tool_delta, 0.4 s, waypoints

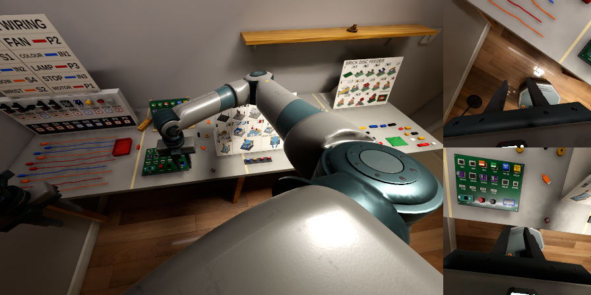R -161 574 317, 0 100 0, 99 0 13, 36. L -541 569 110, 0 100 0, 66 0 75, 50. Base. Head -33 54. Camera 695, 0 81 59, 100 0 0

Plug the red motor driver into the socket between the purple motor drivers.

R508543500499500593492 L500500500500500501500 B500500500
